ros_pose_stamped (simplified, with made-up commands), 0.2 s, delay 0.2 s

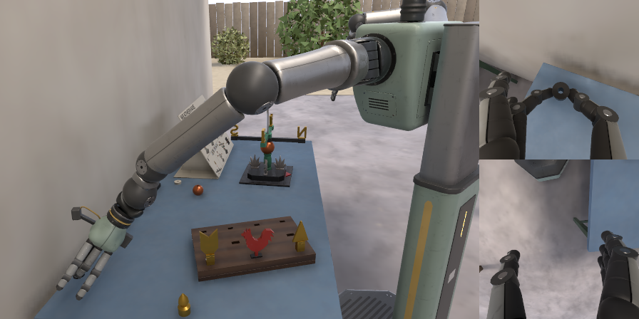R 459 -370 274, 0 0 -100, 76 65 0, 126, tips 0 -75 145, 23 74 147, 0 74 147, -23 74 147. L 337 889 74, 26 62 -74, 87 -49 -10, 19, tips 0 22 144, 23 -81 144, 0 -15 144, -23 -78 145. Base. Camera -440 1050 609, 71 -60 -36, -65 -76 -2
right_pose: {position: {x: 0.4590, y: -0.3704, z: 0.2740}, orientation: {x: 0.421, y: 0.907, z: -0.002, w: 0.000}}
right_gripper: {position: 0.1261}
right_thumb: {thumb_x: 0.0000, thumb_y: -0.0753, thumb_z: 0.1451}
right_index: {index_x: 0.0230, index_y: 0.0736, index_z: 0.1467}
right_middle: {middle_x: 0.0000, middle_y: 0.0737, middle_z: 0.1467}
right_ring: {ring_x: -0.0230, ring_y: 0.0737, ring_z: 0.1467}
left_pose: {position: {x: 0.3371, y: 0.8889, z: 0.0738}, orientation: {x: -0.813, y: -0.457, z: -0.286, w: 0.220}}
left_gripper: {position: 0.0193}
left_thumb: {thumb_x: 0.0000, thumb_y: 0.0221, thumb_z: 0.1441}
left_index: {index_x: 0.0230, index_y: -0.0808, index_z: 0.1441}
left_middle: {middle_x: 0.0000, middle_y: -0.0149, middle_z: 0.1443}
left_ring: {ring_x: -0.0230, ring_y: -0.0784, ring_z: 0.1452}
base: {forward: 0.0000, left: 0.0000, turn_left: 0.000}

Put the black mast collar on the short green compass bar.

right_pose: {position: {x: 0.4594, y: -0.3705, z: 0.2737}, orientation: {x: 0.421, y: 0.907, z: -0.001, w: 0.000}}
left_pose: {position: {x: 0.3726, y: 0.8222, z: 0.1093}, orientation: {x: -0.837, y: -0.412, z: -0.297, w: 0.205}}
left_gripper: {position: 0.0048}
left_thumb: {thumb_x: 0.0000, thumb_y: 0.0081, thumb_z: 0.1395}
left_index: {index_x: 0.0230, index_y: -0.0788, index_z: 0.1451}
left_middle: {middle_x: 0.0000, middle_y: 0.0056, middle_z: 0.1352}
left_ring: {ring_x: -0.0230, ring_y: -0.0782, ring_z: 0.1453}
base: {forward: 0.0001, left: -0.0001, turn_left: 0.000}
